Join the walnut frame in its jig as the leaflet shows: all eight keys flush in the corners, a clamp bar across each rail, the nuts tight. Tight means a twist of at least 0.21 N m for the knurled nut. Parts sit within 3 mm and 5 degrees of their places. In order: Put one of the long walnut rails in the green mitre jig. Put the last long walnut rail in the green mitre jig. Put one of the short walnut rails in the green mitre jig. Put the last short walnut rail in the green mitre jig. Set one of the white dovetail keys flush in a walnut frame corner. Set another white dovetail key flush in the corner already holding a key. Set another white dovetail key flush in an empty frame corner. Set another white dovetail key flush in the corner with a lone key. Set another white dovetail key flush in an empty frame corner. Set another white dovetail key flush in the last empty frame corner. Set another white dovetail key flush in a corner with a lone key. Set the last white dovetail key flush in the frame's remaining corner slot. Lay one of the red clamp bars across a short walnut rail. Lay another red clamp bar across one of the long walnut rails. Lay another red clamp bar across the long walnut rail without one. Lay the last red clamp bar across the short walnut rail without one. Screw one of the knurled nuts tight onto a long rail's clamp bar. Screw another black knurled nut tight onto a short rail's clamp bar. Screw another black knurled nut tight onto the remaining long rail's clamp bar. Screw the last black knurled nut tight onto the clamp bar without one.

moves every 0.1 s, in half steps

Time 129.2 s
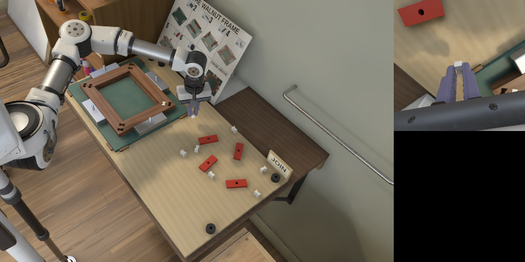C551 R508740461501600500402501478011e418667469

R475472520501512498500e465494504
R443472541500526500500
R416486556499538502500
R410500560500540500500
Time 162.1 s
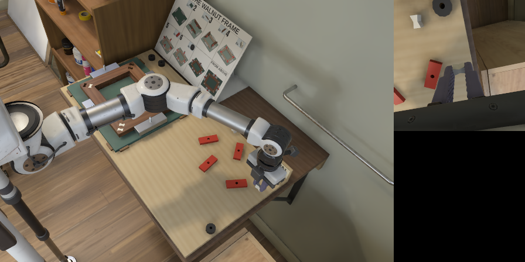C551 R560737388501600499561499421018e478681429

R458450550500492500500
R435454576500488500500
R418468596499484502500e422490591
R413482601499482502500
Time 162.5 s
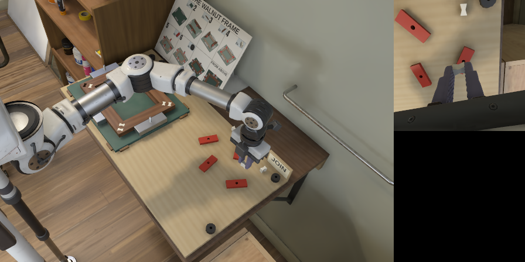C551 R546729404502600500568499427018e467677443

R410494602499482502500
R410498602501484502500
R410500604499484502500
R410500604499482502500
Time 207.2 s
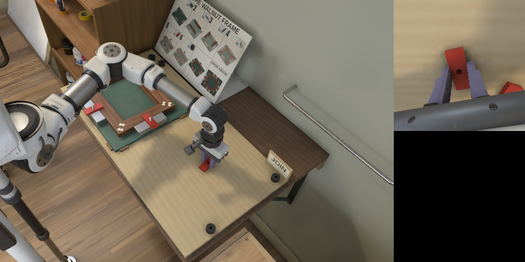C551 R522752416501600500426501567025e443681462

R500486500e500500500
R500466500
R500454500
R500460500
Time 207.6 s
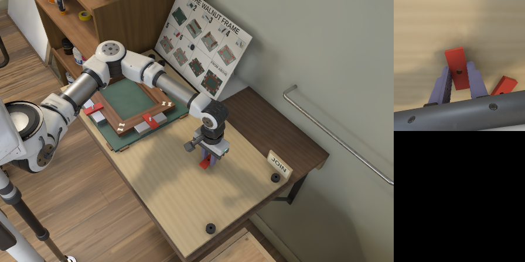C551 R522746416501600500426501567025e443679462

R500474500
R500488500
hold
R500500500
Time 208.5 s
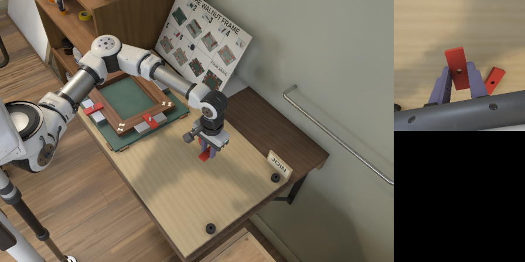C551 R520737419501600500426501567025e440675463

R447458599500504500500
R439472611499506502500
R436486614499506502500
R436496614500506500500e410508521
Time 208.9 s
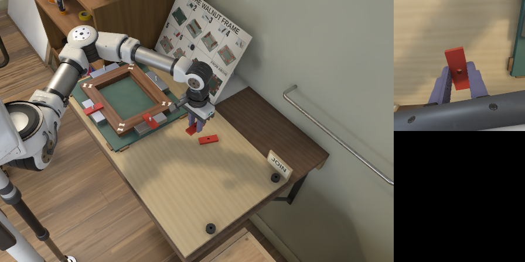C551 R508731441501600500429501570025e421672469

R436498614502506501500e416514516
R435500616502506501500e424510510
R435500616500506500500
R437500617500506500500
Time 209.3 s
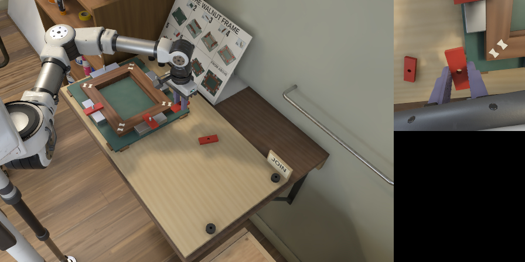C551 R495730465501600500432501573025e404674471

R438500615500506500500
R436500614502506501500
R436502614502508501500
R438504615
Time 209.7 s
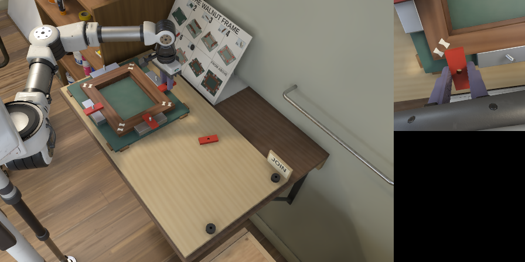C551 R482730490501600500436500576025e393675471

R444510602500506500500
R454520582
R469526553502504501500
R486526525
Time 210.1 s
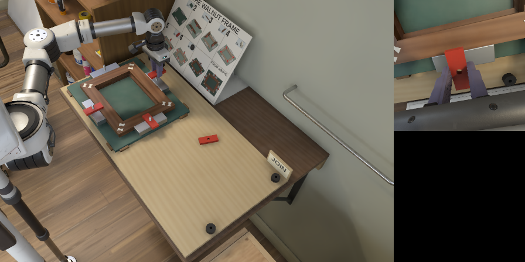C551 R472734508501600500438500578025e389678471

R498528506
R500532500
R501532498
R500528500
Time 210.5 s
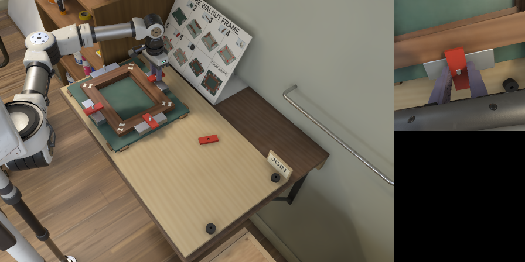C551 R472740508500600501438500579025e389681471

R501518498
R500508500
R500502500
hold
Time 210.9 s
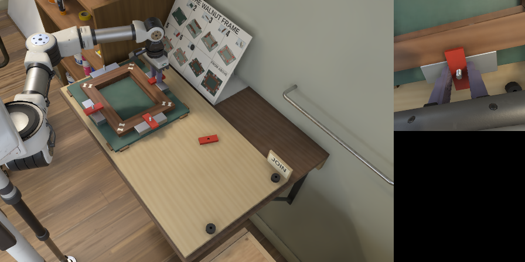C551 R472743508501600501438500579025e389682471

hold
R500500500500500500516
hold
hold
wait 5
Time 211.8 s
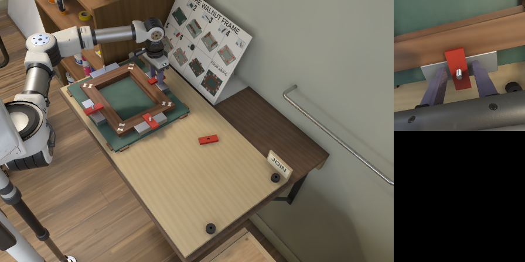C551 R472743508501600501438500579041e389682471

hold
hold
R501486498
R501464498
R513448485500502500500
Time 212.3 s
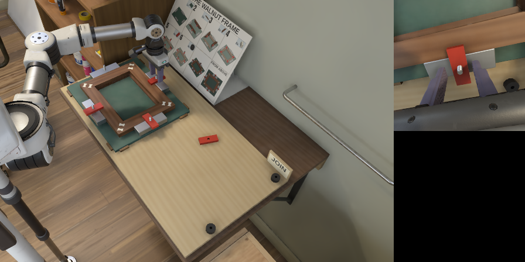C551 R472738508500600501438500579041e388680471

R531446461500506500500
R555460431500512500500
R572482409500516500500e539496503
R582496395500518500500
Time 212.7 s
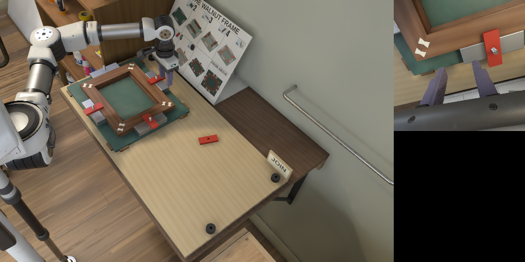C551 R484731492501600501446499584041e394676471

R583500392498520499500
R584500390498520499500
R583500392500520500500
R583500392500518500500
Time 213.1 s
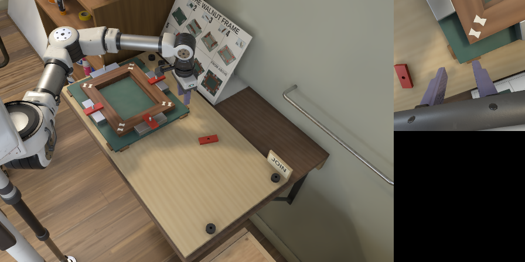C551 R501731469501600501458499591041e408676471

R583500392500518500500
R583504394500518500500
R579508399500518500500
R566526415498514499500
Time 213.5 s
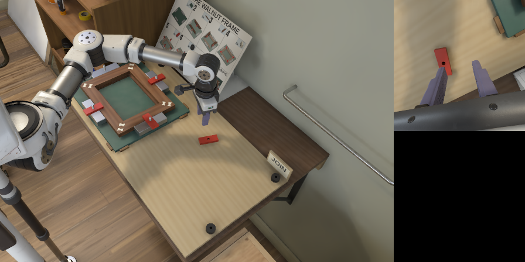C551 R518733447500600501470499595041e427675468

R543552442498510499500
R522560469500506500500
R510546488
R503526497
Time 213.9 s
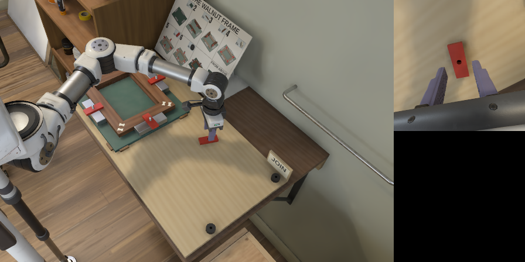C551 R522743441500600501474499597041e435680466

hold
hold
hold
hold
R500514500
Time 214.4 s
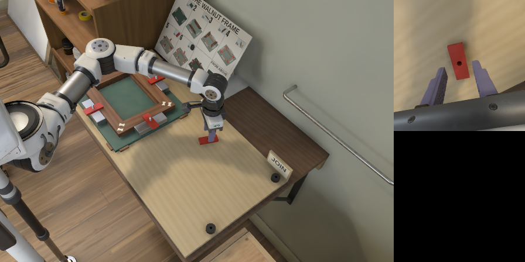C551 R522744441501600500474500597041e435681466

R500530500501500498500
R500534500
R500526500
R500518500
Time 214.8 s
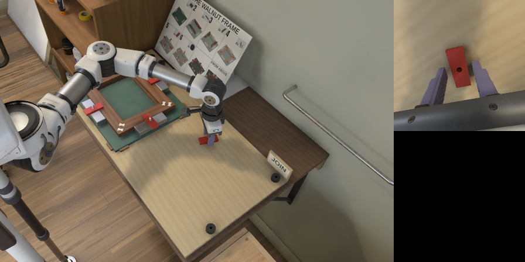C551 R523750441501600501474500596041e435684466

R500512500
R500506500
hold
R500500500498500499475
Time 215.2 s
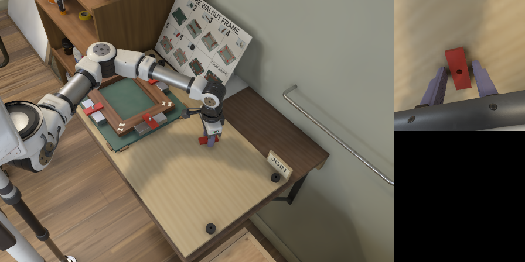C551 R523751441501600501474500597041e435685466

Re498510501
R500500500500500500500
hold
hold
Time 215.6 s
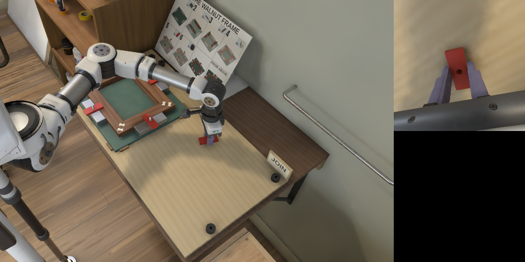C551 R523751441501600500474500596025e434686466

hold
R500496500
R500478500
R500458500
R500456500
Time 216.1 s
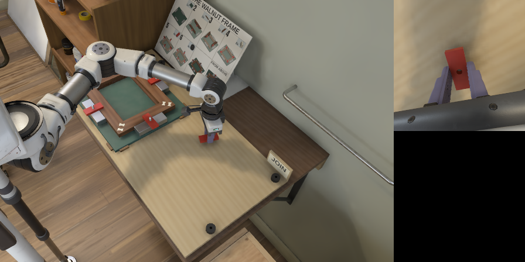C551 R523747441502600500474500597025e434683466

R500466500
R500482500
hold
hold
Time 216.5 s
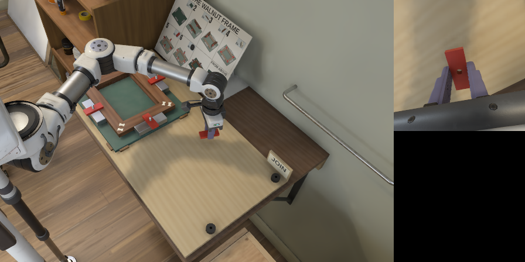C551 R522742441501600500474500597025e434681466

R494478505500502500500
R483458514500506500500
R453448536500516500500
R424452558500524500500
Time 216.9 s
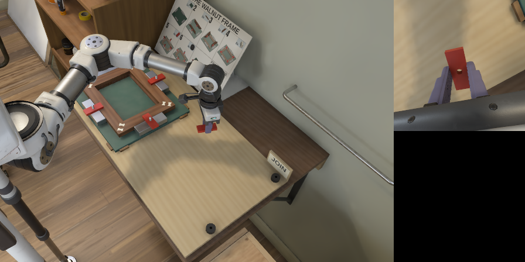C551 R518736444501600501479500598025e429678467

R405464571500530500500
R397478575499532502500
R397490577499534502500
R396496579499534502500e391514506
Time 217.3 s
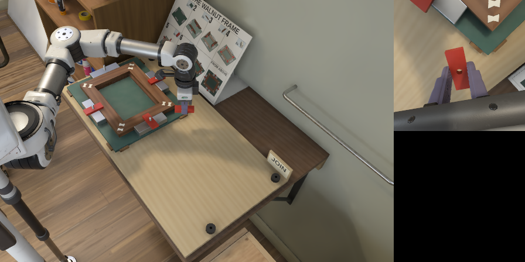C551 R498730460502600501502499600025e407675472

R394500579499534502500e396514499
R394500579500532500500
R397500577500532500500
R397500577500534500500
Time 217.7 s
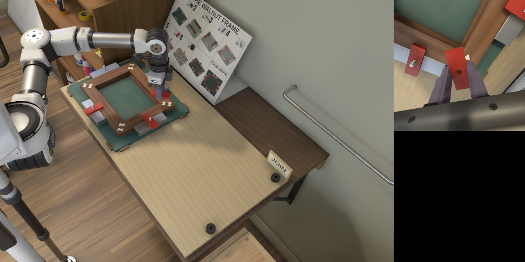C551 R476730477502600500526499597025e384678470

R396500579499534502500
R396500579499534502500
R395500577502534501500
R395500577502534501500
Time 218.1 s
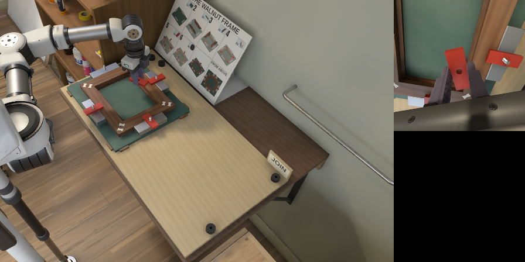C551 R454730494501600500549499587025e367680466

R396500579500534500500
R396500579500534500500
R397504577502534501500
R400508574502532501500
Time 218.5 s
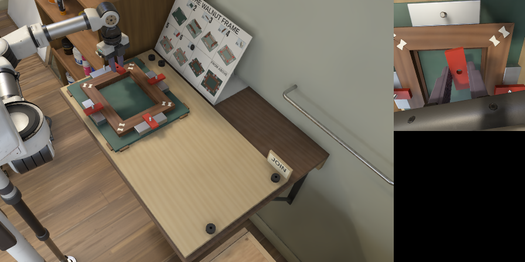C551 R433730511501600501569499573025e356681460

R419516561499526502500
R443522543499520502500
R470526522502512501500
R489526509
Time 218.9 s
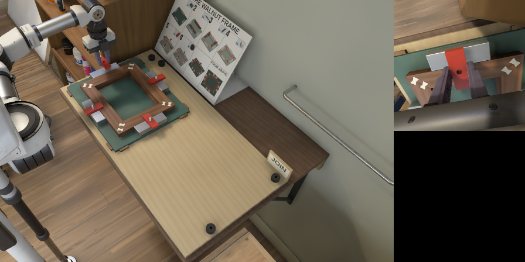C551 R420735520500600500579499562025e353683458

R499528502
R502532499
R501532498
R500524500
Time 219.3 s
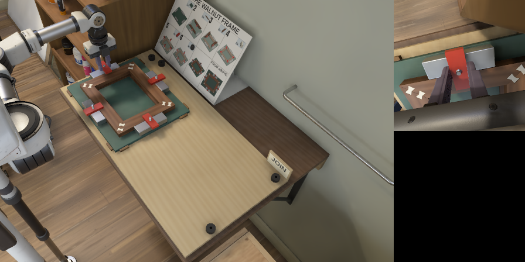C551 R419741521500600501579499562025e352686458

R500512500
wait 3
R500500500500500500516
hold
hold
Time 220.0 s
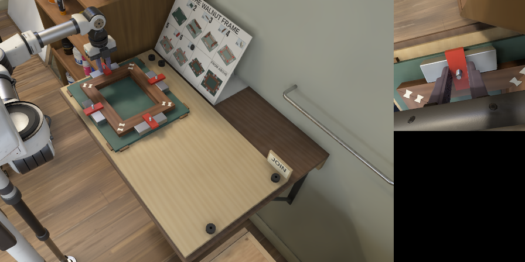C551 R419743521501600501579499562025e352687458

hold
hold
hold
R502490501
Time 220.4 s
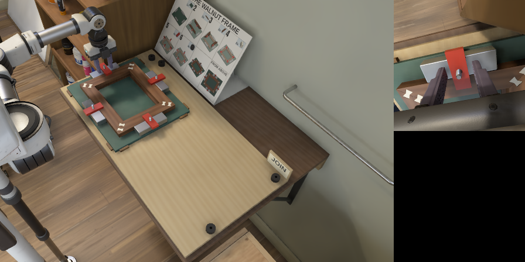C551 R419743521501600501579499562041e352687458

R502470501500498500500e503492503
R517452512500488500500
R541446529500472500500
R569456548500454500504
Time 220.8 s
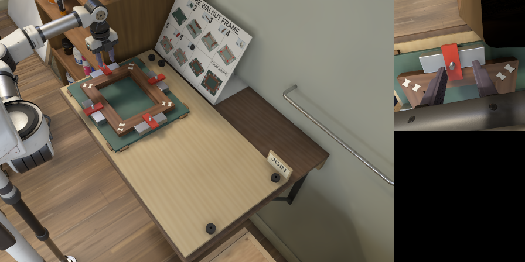C551 R423734523501600501573499569041e357684461

R589472563500438500500
R602490571500428500500
R607498575500426500500
R602508571502430501500
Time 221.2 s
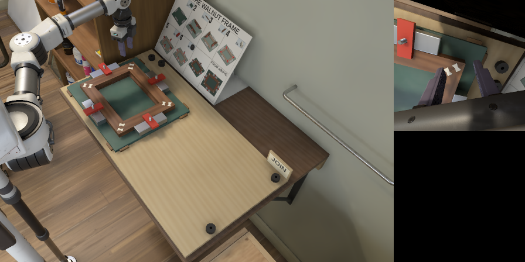C551 R444730537501600500532500595045e382681470

R593518564502436501500
R581528556502442501500
R564544545502456501500
R543556532504470501500
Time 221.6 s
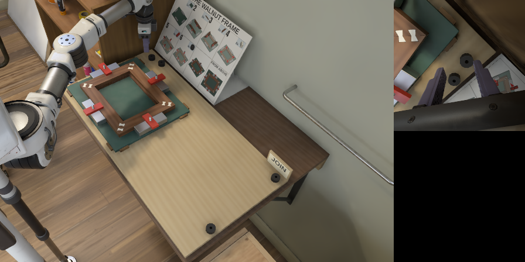C551 R461736548501600500492500600045e412683472

R519548518504484501500
R506532508
R499514504
hold
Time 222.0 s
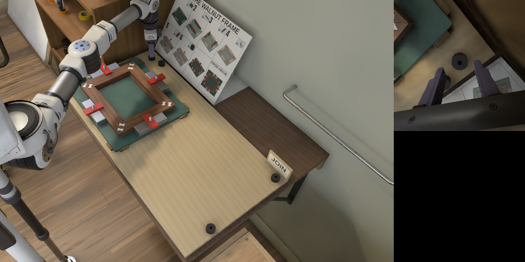C551 R464743550500600501485499599045e420686470

hold
R500500500500498500500
R500498500501484498500
R500498500501472498500
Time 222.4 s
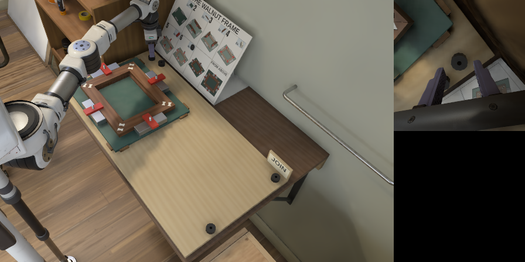C551 R464743550501600501481499598045e419686471

R500514500500472500500
R502532501500482500500
R500538500
R498530499500498500500
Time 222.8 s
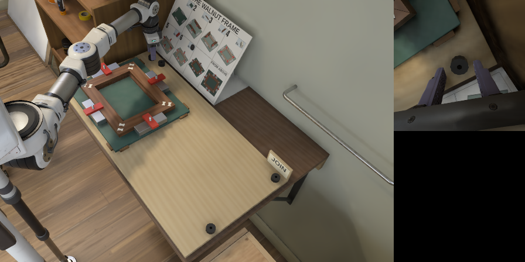C551 R464748550501600501467499594045e419689471

R500518500
R502512501
R500508500
hold
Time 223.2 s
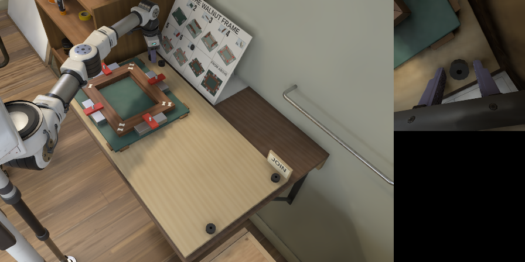C551 R464751550501600501467499594045e419690470

hold
R500498500500500500474
hold
hold
